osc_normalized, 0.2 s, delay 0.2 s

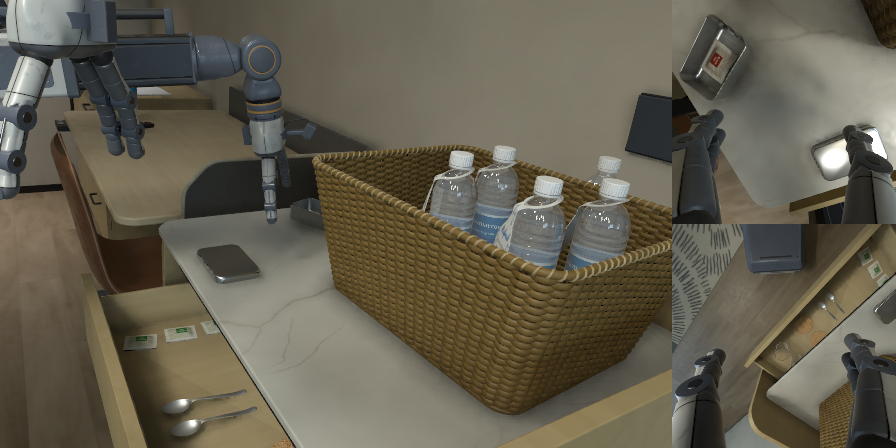R 535 51 1164, 0 0 -100, 0 100 0, 126, tips 0 -75 146, 12 74 147, -12 74 147. L 554 524 991, 12 15 -98, 26 -96 -11, 126, tips 0 75 145, 12 -74 146, -12 -74 146. Camera 865 -337 1300, -21 91 -36, 96 25 9

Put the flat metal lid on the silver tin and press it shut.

[0.000, 0.000, 0.000, 0.000, 0.000, 0.000, -1.00, 0.000, 0.000, 0.000, 0.000, 0.000, 0.000, 0.000, 0.000, 0.000, -0.076, -0.223, -0.009, -0.032, -0.024, 0.225, -1.00, 0.000, 0.000, 0.000, 0.000, 0.000, 0.000, 0.000, 0.000, 0.000]
